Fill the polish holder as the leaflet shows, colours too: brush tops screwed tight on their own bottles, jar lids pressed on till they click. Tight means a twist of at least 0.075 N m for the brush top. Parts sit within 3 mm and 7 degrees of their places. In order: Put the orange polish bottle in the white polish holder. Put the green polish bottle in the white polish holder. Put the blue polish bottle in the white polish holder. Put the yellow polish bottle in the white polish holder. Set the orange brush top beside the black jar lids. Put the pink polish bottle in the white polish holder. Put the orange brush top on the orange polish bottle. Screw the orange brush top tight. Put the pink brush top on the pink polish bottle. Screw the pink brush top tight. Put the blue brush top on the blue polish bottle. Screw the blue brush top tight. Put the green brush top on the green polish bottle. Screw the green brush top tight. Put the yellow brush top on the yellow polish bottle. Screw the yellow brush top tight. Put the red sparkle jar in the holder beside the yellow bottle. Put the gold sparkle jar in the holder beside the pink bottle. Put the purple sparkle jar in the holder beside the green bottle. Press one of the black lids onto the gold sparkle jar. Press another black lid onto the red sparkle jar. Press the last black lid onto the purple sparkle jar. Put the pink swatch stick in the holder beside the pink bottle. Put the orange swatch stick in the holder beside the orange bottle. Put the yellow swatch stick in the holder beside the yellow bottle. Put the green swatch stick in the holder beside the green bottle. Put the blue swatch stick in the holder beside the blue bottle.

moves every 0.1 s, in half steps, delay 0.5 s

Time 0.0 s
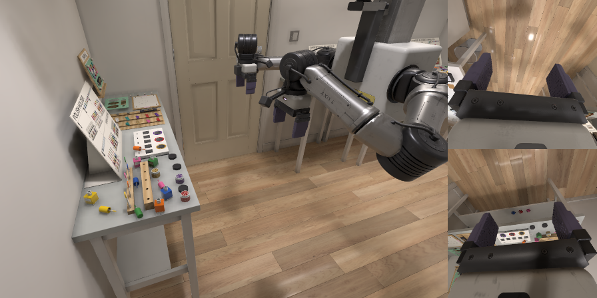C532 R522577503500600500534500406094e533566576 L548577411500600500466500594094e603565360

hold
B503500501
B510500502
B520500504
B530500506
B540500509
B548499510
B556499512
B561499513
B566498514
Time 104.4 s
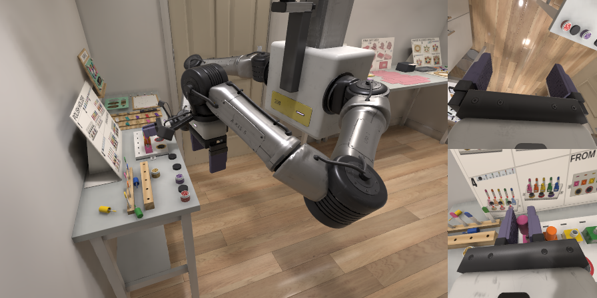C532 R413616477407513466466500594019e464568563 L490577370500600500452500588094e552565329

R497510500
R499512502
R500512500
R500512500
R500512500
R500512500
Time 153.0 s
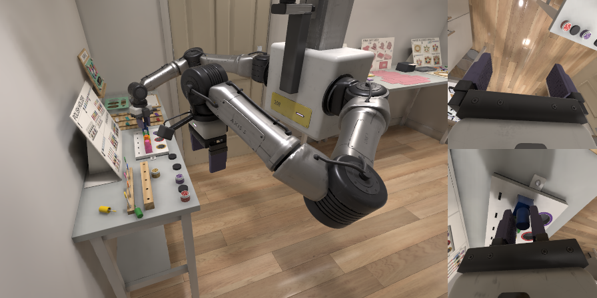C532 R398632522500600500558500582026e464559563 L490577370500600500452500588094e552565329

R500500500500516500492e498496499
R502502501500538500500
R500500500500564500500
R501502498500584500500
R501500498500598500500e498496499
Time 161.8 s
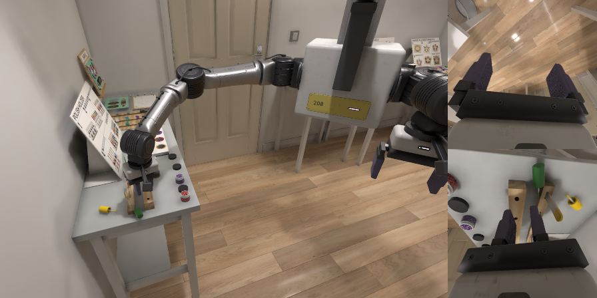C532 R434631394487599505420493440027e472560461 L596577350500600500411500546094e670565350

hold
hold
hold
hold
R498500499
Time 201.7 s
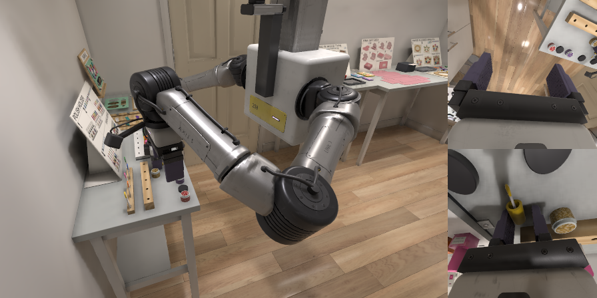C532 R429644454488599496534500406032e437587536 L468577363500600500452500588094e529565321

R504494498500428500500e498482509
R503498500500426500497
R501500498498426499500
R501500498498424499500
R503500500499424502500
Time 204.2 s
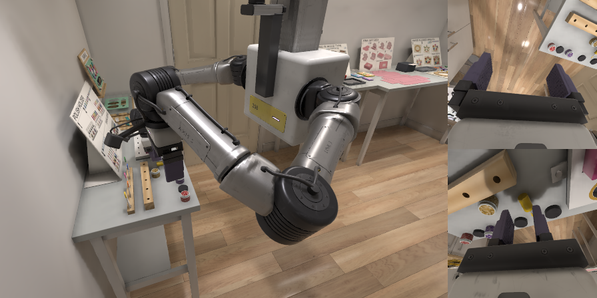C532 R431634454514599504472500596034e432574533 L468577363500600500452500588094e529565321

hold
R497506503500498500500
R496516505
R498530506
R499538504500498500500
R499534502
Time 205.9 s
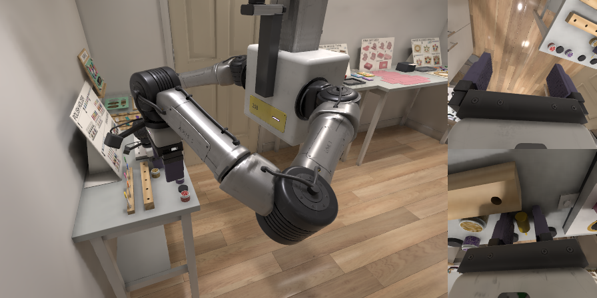C532 R431644456514599505464500593026e433579532 L468577363500600500452500588094e529565321

hold
R500488500
R500472500e496480502
R497448500499500502500
R495428506498500506500
R489414517496500515500
R483412527490500525500
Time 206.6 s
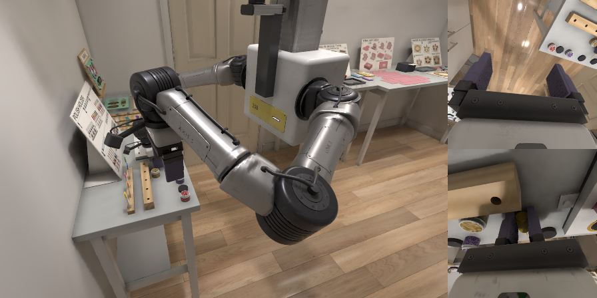C532 R431643456514599505464500593019e433579532 L468577363500600500452500588094e529565321

R471424541484502541500
R463442555478502555500
R459466562475500562500
R458482564475500565500
R458490564474502567500
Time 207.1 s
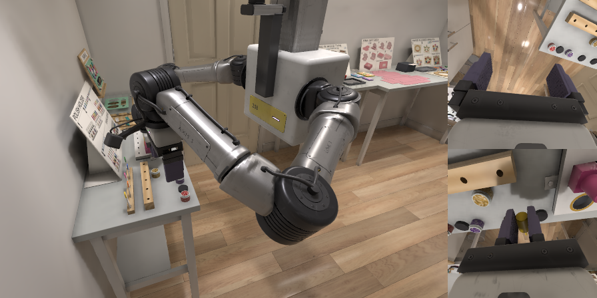C532 R428623460499600500464500593019e434569539 L468577362500600500452500588094e529565321

R458490564474500567500
R460490565475500565500
R462490565476500563500
R465492562476500561500
R467496559477500559500
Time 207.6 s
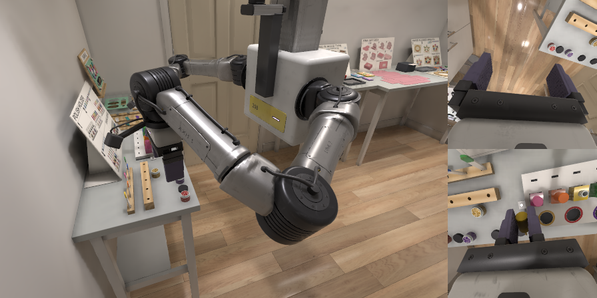C532 R418616474450585482465500594019e448566564 L468577363500600500452500588094e529565321

R470502556480502556500
R474508551482500550500
R482514534485500537500
R491520521492500522500
R496516507497500510500
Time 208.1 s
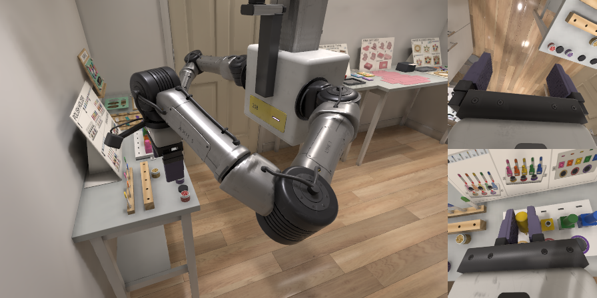C532 R408614493412535468466500594019e464565580 L468577363500600500452500588094e529565321

hold
hold
hold
hold
hold
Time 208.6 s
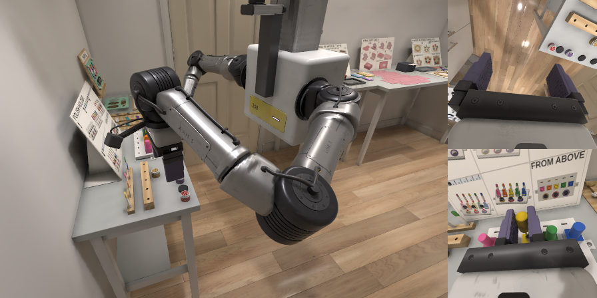C532 R405618499407511466466500594019e466567581 L468577362500600500452500588094e529565321

R498498499
hold
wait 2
R501502498
R500506500
R499510502
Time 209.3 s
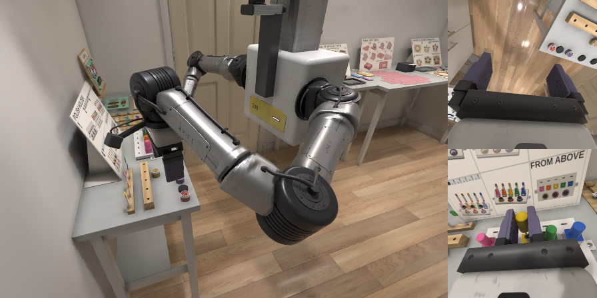C532 R405618499407511466466500594019e466567580 L468577363500600500452500588094e529565321

R499512502500498500500
R500512500
R500512500
R500512500
R500512500
R500512500
R500512500
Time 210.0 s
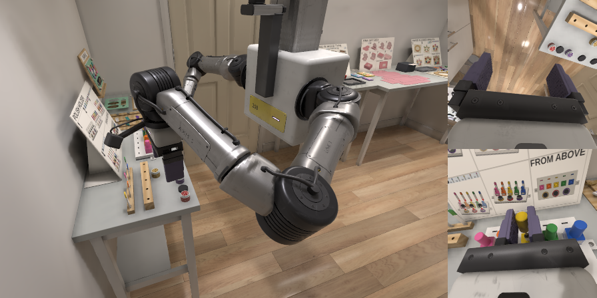C532 R405620499407511465465500594019e465568580 L468577363500600500452500588094e529565321

R500512500
R500512500
R500510500
R500510500
R500512500
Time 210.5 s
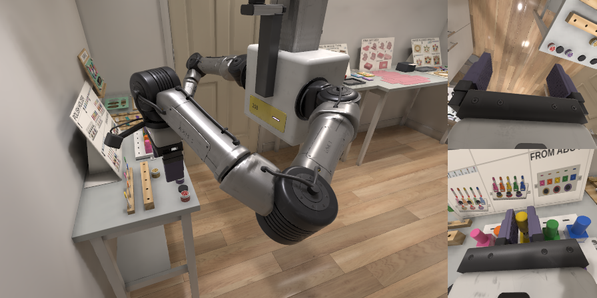C532 R405623499407511465465500594019e464569579 L468577363500600500452500588094e529565321

R500514500
R500512500
R500510500
R500506500
hold
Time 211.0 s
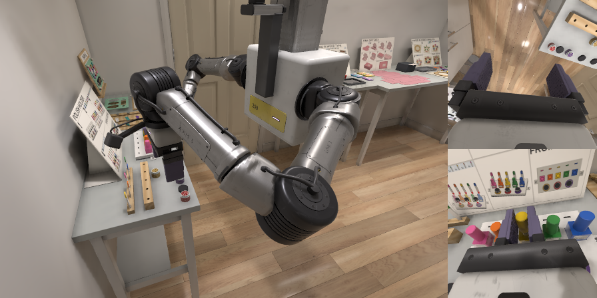C532 R405626499407511465465500594019e463571578 L468577363500600500452500588094e529565321

hold
R500500500500500500515
R500500500500500500509
hold
hold
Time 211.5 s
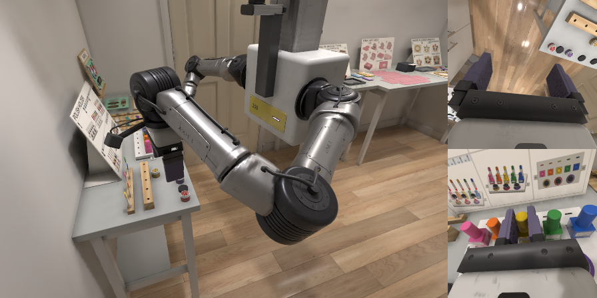C532 R405628499407511465465500594019e463572577 L468577363500600500452500588094e529565321

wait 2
R500502500502500494500
R498504499506500479500
R497504500514500465500
R497506500520500454500
R498506499521500450500
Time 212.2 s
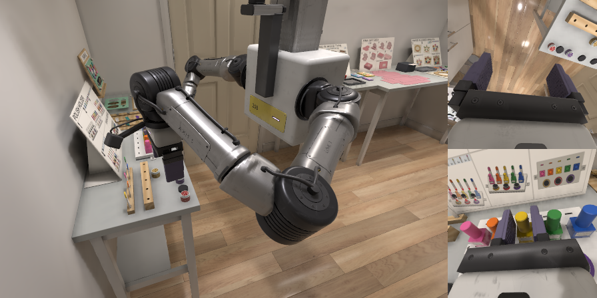C532 R405628499407511465465500594028e463572577 L468577363500600500452500588094e529565321

R500506500520500447500
R501506498520500447500
R502504501520500447500
R503506500520500444500
R504504501521500442500e469490477
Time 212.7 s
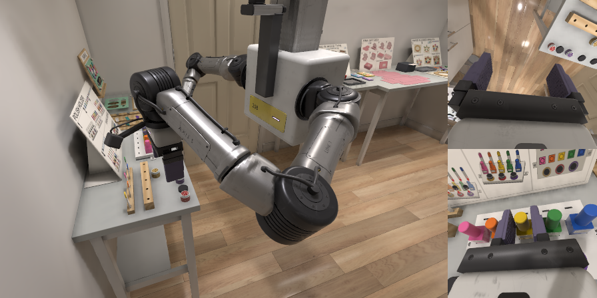C532 R404630499415544469465499594028e465567580 L468577363500600500452500588094e529565321

R506504499524500439500
R506502502526500433500
R509502502526500431500
R507498501521500440500
R506498499517500457484
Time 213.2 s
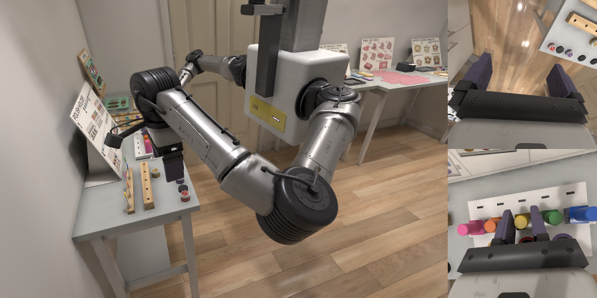C532 R404631499443579479465500594028e461564577 L468577363500600500452500588094e529565321

R504500501511500478500
hold
R502502501
hold
hold
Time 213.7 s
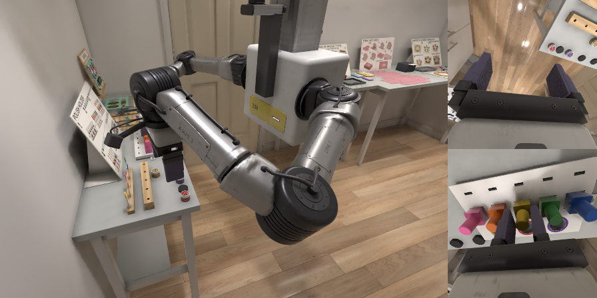C532 R406631500497600498465500594028e450564567 L468577362500600500452500588094e529565321

R500502500500506500500
R500502500500528500492
R500502500500552500500
R500502500500574500500
R500502500500592500500
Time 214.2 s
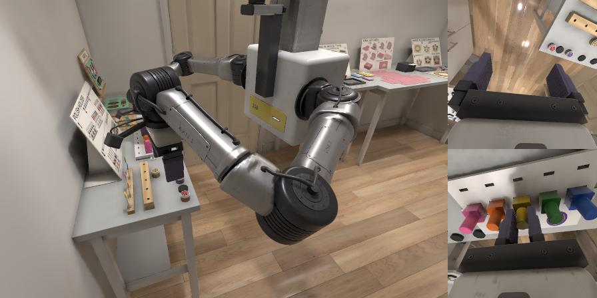C532 R406631500500600500465500594019e449564566 L468577363500600500452500588094e529565321

R500502500500604500500
R500502500500612500500e498496499
R500502500500616500500
R500502500500618500500
R500502500500618500500
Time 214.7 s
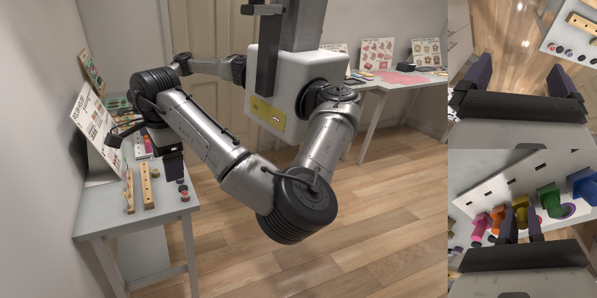C532 R406631500500600500515500599019e450565566 L468577363500600500452500588094e529565321

R500502500500616500500
R500502500500616500500
R500502500500616500500
R498502499500616500500e498498499
R498502499500616500500
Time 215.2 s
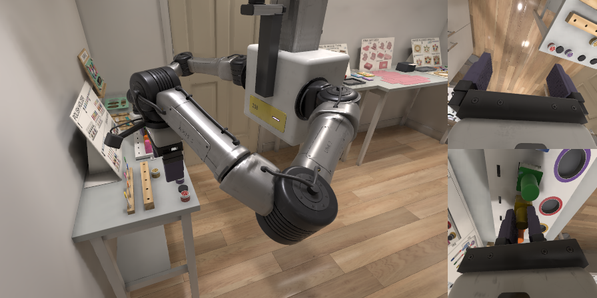C532 R406631500500600500593500536019e450565566 L468577363500600500452500588094e529565321

R498502499500616500500
R498504499500618500500
R498504499499618502500
R498504499499616502500e500498500
R500504500499616502500
